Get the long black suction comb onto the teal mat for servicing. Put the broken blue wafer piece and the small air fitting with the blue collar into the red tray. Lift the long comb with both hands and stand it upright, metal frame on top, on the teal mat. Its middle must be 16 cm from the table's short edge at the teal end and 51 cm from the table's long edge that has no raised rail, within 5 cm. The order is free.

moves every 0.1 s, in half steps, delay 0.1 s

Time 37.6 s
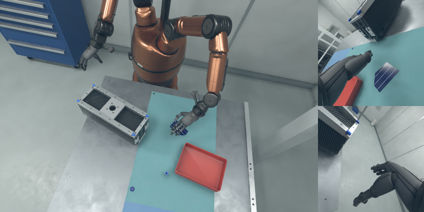C559 R426698425500600499419499442080t513490603i518589604m503590605r489590602e465606500 L552721357496599512576495565033t544427563i521390592m504371586r487391594e569621419

Lt502501501i499502501m500501501
Lt509510512i497506504m499515511r500506503
Lt510538532i495511507m499559518r501538508
Lt487565540i494513507m500585492r503569487
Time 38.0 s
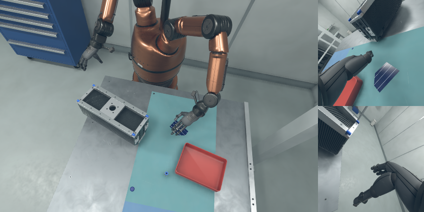C559 R426698425500600499419499442080t513490603i518589604m503590605r489590602e465606500 L552721357496599512575495565032t549431569i519394595m504380593r487395596e569621419

Lt463570530i495514507m502573468r504565463
Lt460550513i498506503m500537463r507537455
Lt475526500i498505502m500509477r503509471
Lt493514497i499504502r500502492
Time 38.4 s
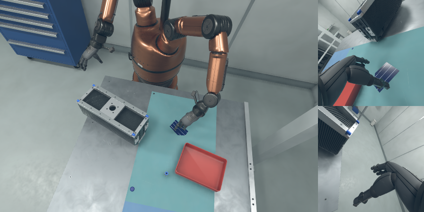C559 R426698425500600499419499442080t513490603i518589604m503590605r489590602e465606500 L552721357496599512575495565054t520501606i514407602m504462569r492466562e569621419

Lt495507498m501501495r500500497
Lr500500498
hold
Lt499493501i500507502
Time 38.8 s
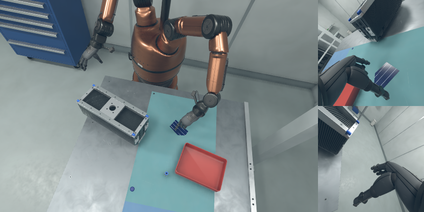C559 R426698425500600499419499442080t513490603i518589604m503590605r489590602e465606500 L552721357496599512575495565061t514510603i513411604m505464562r492466556e569621419

L499502502t500489498i500512497
L497508500500500503500t500489496i500514493
L494516500502498504500t500492493i500507494
L492522501502496504500t499496494i500503494
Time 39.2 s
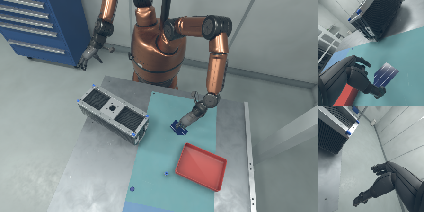C559 R426698425500600499419499442080t513490603i518589604m503590605r489590602e465606500 L552722357495599512575496566042t513499601i513425600m506464562r492466556e570622419

L490524499502496504500t500496496i500500499
L490526499503498505500t500493500i501508498m500500499r500500499
L490526499503498505500t500499497i500501498m500499500r499500500
L490526499503496505500t500495499i500505499r500500499
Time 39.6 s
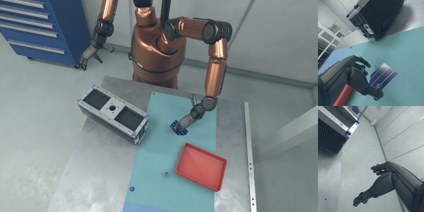C559 R426698425500600499419499442080t513490603i518589604m503590605r489590602e465606500 L549728357491599514574497567034t513493597i513429597m506464562r492466555e571626417

L490524499502496504500t500491498i500507499m500500498r500500498
L490520499502498504500t500502499i500497499m500500501r500500501
L494512500r500500501
L497508500502498501500
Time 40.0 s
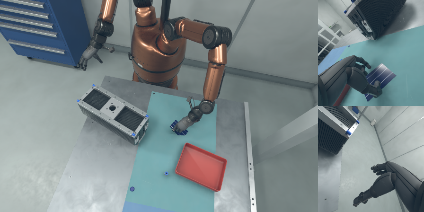C559 R426698425500600499419499442080t513490603i518589604m503590605r489590602e465606500 L547733356487598515573499569029t513489595i513432596m506463561r492467555e572630415

hold
L499500502
hold
hold
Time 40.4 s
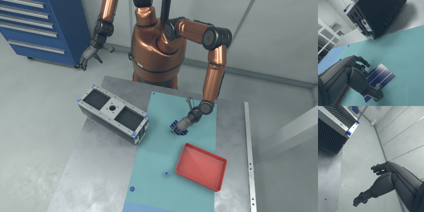C559 R426698425500600499419499442080t513490603i518589604m503590605r489590602e465606500 L547733357487598516572498569037t513494595i513427595m506463563r492466555e572631414

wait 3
L501506498
L501514498
L500514500
L500510500
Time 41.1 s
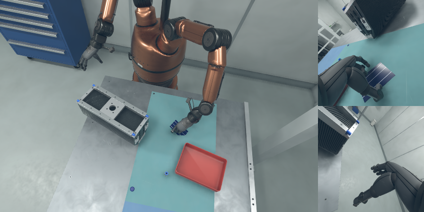C559 R426698425500600499419499442080t513490603i518589604m503590605r489590602e465606500 L547735356487598516572498569037t513494595i513427595m506463563r492466555e573632414

L502508501
L502506501
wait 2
L500506500t500498499i500502500
Lt500496500i500505500m500500498r500500499
Lt499494500i500507499m500500497r500500497
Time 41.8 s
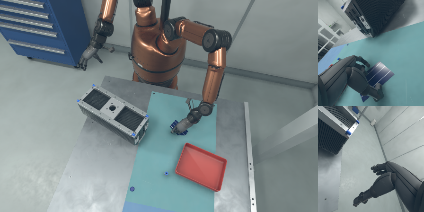C559 R426698425500600499419499442080t513490603i518589604m503590605r489590602e465606500 L547736356487598516572498569037t513494594i513427595m506463563r492466555e573633413

Li500507499
Lt499496500m500500497
Lt499496500m500500497r500500498
Lt499496499i500502499r500500498
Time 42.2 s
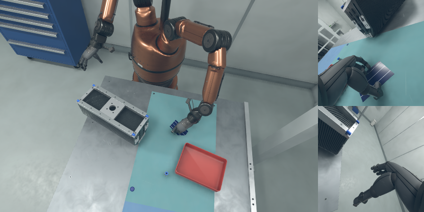C559 R426698425500600499419499442080t513490603i518589604m503590605r489590602e465606500 L547737356487598516572498569029t513490593i513433594m506463559r492466553e573633413

Lm500500497r500500498
L499502502t500498499r500500498
L500494506t500501500i500499500m499500500r500499500
L501486508502502501500t501505502i500496502m500500504r500500503
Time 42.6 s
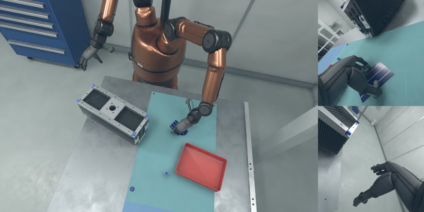C559 R426698425500600499419499442080t513490603i518589604m503590605r489590602e465606500 L547737356487598516572498569026t513487592i513434593m506463556r492466550e573633413

L499486507t500507502i500493502m500500506r500500505
hold
Lt499504501m500500503
L500502500r500500501
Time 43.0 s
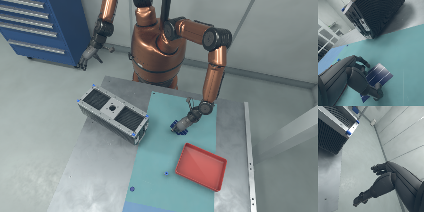C559 R426698425500600499419499442080t513490603i518589604m503590605r489590602e465606500 L547735358487598517573498569035t513493594i513428595m505463562r492466555e573632414

L500506500
L500508500
L500508500
L502506501
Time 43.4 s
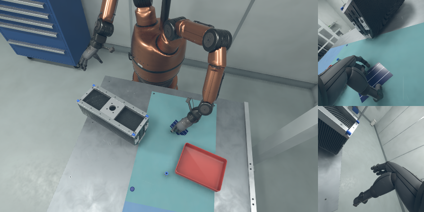C559 R426698425500600499419499442080t513490603i518589604m503590605r489590602e465606500 L547736357487598517573498569037t512495595i513427595m505463562r492466555e573633413

L502504501
hold
Li499499501
hold
Lt500499499i499501500
L502508501t500496500i500504499m500500499r500500499
L502508501501498498500t500494500i500506499m500500497r500500497
L502508501
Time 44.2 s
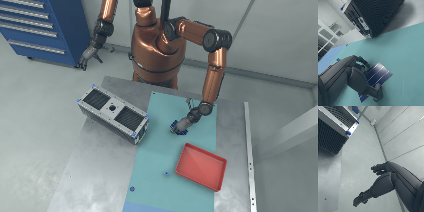C559 R426698425500600499419499442080t513490603i518589604m503590605r489590602e465606500 L547737357486598516573499569036t513494594i513428594m505463562r492466555e573633413

L500508500501500498500t500495500m500500497
Lm500500497r500500498
Lr500500498
hold
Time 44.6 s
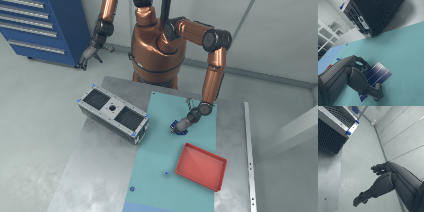C559 R426698425500600499419499442080t513490603i518589604m503590605r489590602e465606500 L547737357487598517572498569034t513493594i513431594m505463558r492466552e573633413

L502504501i500502500m500500497r500500498
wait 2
L499502502
Lr500499499
hold
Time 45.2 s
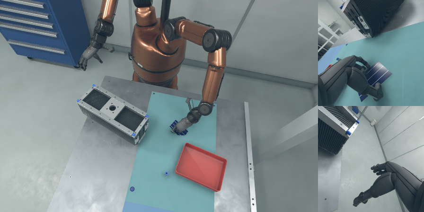C559 R426698425500600499419499442080t513490603i518589604m503590605r489590602e465606500 L547737358487598517572497569033t513493594i513431594m505463555r492466549e573633413

hold
L500496500
L500494500
L500490500i501503499r500499499
L500486503
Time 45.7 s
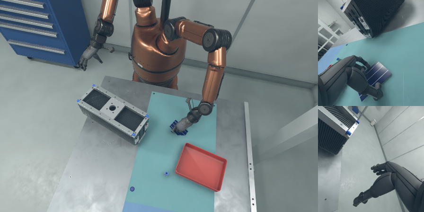C559 R426698425500600499419499442080t513490603i518589604m503590605r489590602e465606500 L547736357487598517572497569033t513492594i513430594m505463555r492465549e573632413

L500484503
L500486500
hold
hold
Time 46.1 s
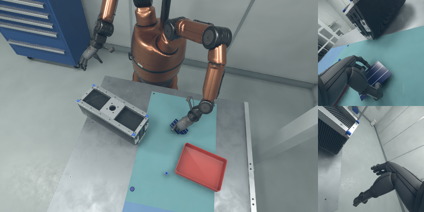C559 R426698425500600499419499442080t513490603i518589604m503590605r489590602e465606500 L547733358487598517572497569033t513492594i513430594m505463555r492464548e572630414

L500498500
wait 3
L500494500
L500486500
L498468496
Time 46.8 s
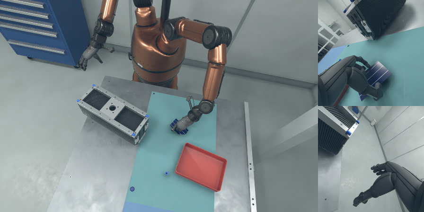C559 R426698425500600499419499442080t513490603i518589604m503590605r489590602e465606500 L547732357487598517572497569033t513492594i513430594m505463555r492464548e572630414

L496452486500498500500
L494442471497492500500
L491440458497484500500
L492448445496474502500
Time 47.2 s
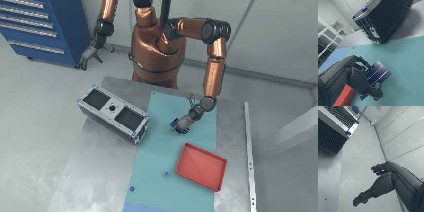C559 R426698425500600499419499442080t513490603i518589604m503590605r489590602e465606500 L546722353486598515569498572033t513492594i513430594m505463555r492464548e569625416

L494460434495468503500
L500474426495466503500
L507484424493466502500
L514494422493466502500
